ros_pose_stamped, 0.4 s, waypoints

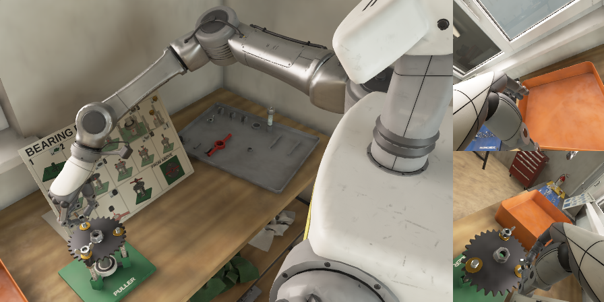R 641 -2 163, 1 0 -100, 18 98 0, 5, tips 17 36 122, 19 67 123, 7 48 70, -11 46 62. L 596 376 341, 0 0 -100, -99 -11 0, 104, tips 9 10 133, 25 -112 135, 6 -113 135, -11 -113 131. Base. Camera 88 408 854, 33 -70 -63, -91 -42 0
right_pose: {position: {x: 0.6405, y: -0.0017, z: 0.1630}, orientation: {x: 0.090, y: 0.996, z: 0.001, w: 0.005}}
right_gripper: {position: 0.0050}
right_thumb: {thumb_x: 0.0173, thumb_y: 0.0363, thumb_z: 0.1225}
right_index: {index_x: 0.0190, index_y: 0.0668, index_z: 0.1232}
right_middle: {middle_x: 0.0070, middle_y: 0.0482, middle_z: 0.0700}
right_ring: {ring_x: -0.0108, ring_y: 0.0459, ring_z: 0.0621}
left_pose: {position: {x: 0.5957, y: 0.3757, z: 0.3413}, orientation: {x: 0.745, y: -0.667, z: -0.003, w: 0.001}}
left_gripper: {position: 0.1037}
left_thumb: {thumb_x: 0.0088, thumb_y: 0.0099, thumb_z: 0.1331}
left_index: {index_x: 0.0249, index_y: -0.1124, index_z: 0.1348}
left_middle: {middle_x: 0.0065, middle_y: -0.1126, middle_z: 0.1353}
left_ring: {ring_x: -0.0114, ring_y: -0.1133, ring_z: 0.1313}
base: {forward: 0.0000, left: 0.0000, turn_left: 0.000}

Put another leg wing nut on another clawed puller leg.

right_pose: {position: {x: 0.6423, y: -0.0014, z: 0.1559}, orientation: {x: 0.090, y: 0.996, z: 0.007, w: 0.015}}
right_gripper: {position: 0.0000}
right_thumb: {thumb_x: 0.0172, thumb_y: 0.0406, thumb_z: 0.1210}
right_index: {index_x: 0.0197, index_y: 0.0620, index_z: 0.1213}
right_middle: {middle_x: 0.0070, middle_y: 0.0485, middle_z: 0.0697}
left_pose: {position: {x: 0.5959, y: 0.3755, z: 0.3414}, orientation: {x: 0.745, y: -0.667, z: -0.003, w: 0.000}}
base: {forward: 0.0001, left: 0.0001, turn_left: 0.000}
